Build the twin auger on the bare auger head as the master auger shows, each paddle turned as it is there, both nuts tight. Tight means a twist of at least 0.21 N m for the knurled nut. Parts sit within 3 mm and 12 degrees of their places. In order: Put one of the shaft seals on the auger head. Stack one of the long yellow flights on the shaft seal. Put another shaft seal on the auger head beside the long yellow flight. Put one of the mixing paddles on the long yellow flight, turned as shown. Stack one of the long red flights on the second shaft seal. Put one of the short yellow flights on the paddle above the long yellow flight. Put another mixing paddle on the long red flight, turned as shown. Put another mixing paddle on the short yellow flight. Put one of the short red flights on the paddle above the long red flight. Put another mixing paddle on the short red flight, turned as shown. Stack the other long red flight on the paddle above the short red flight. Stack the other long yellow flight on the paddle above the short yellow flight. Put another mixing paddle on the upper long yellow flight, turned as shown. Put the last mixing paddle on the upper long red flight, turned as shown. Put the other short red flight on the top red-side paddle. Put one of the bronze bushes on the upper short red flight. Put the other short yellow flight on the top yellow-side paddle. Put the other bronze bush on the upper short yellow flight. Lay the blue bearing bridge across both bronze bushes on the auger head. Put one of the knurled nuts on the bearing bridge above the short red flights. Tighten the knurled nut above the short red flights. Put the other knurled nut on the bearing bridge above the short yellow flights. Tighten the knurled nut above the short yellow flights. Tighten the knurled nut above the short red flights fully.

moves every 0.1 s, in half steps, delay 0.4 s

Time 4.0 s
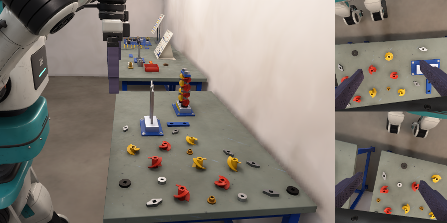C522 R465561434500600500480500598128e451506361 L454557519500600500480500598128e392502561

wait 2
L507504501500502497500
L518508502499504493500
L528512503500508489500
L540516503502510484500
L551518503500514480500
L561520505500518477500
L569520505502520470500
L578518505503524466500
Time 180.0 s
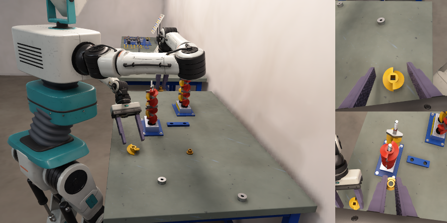C522 R496596555490591540597500524017e519547453 L471648515531571437410500457072e398586610

R490504527
hold
R500500500
hold
L500504500
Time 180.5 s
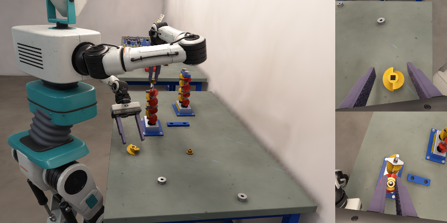C522 R487594575489591541597500525017e523541477 L471647515531571437410500457072e398586610

R501506499 L500518500
R501512499 L500534500499502501500
R501514499 L499546501
R501516499 L499550501500500500500
R500522500 L500534500
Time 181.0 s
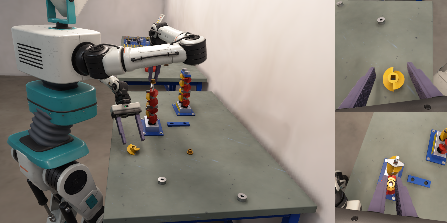C522 R487594575489591541597500525017e523541478 L471648515531571436410500457072e398586610

R500524500e500502500 L500514500501500499471
R500524500
R500522500500500500513 L500502500
R500514500
hold
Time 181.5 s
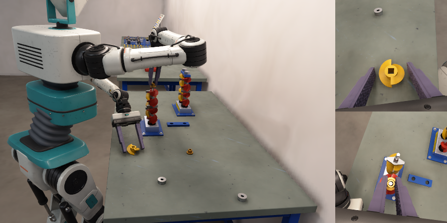C522 R488599575489591541597500525017e523543478 L471659515530571436410500457072e397592607

hold
hold
hold
R506496475500498500500 L493480515
R515494449500494500500 L486458531500502500500
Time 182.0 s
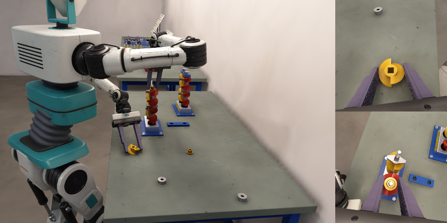C522 R488603575489591541597500525030e523543478 L471659515530571436410500457055e397592607

R527502431500486500500 L486436542500504500500
R537516421500476500505 L487424549499504501500
R547532423500470500500 L491418554499506501500
R552544427497470500500 L495414552500506500500
R554552435497470500500 L501412550500506500500
R556556440500470500500 L507414547499506501500
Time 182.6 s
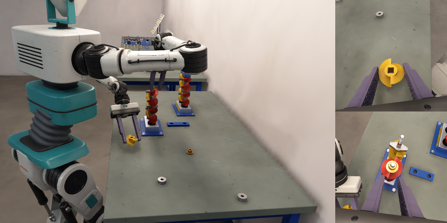C522 R492603563486591540594500533030e523546466 L468648522529571436409500459055e393587613

R557558441500470500500 L511414545499506501500
R557558444499470499500 L517414545500506500500e498454513
R557560447499470499500 L519416548500504500500
R557562447499470499500 L519418551500504500500
R554564447499470499500 L522422557500506500500
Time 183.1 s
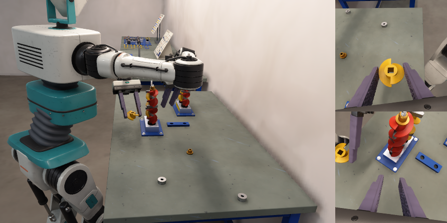C522 R507617544475590535581500558035e517553447 L468624537526571434407500463055e388575621

R553566448501470499500 L526428561500506500500
R553570451501470499500e510508518 L529438567500504500500
R548570455499472499500e513506527 L530450577500504500500
R533560471499478499500 L532468584500504500500
R517548483500486497500 L532484589500504500500
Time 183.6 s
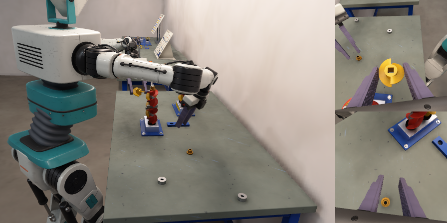C522 R523634529466590526561500579035e516556444 L473602552523571433405500468055e388563624

R507526493500492497500 L530500594500504500500
L528512591501504499500
L519516574
L512516552503502500500
L507512527
